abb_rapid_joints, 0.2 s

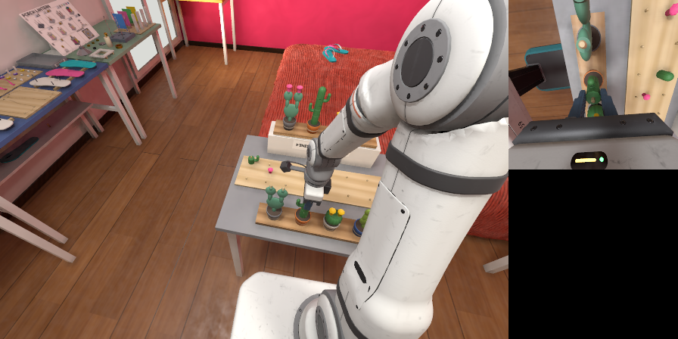R joints -10 14 138 -1 28 103, 395 55 141, 0 -1 -100, 100 -5 0, 27. Torso joints 505. Base. Camera -1 162 752, 63 10 -77, 16 -99 0
MoveAbsJ [-9.6,14.1,138.1,-0.6,27.9,102.9], vmax, fine, tool0;
g_MoveTo 26.7;
Set_torso [505.0];
Set_base [0.0,0.0,0.0];

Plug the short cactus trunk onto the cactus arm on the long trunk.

g_MoveTo 42.7;
Set_base [0.1,0.0,0.0];
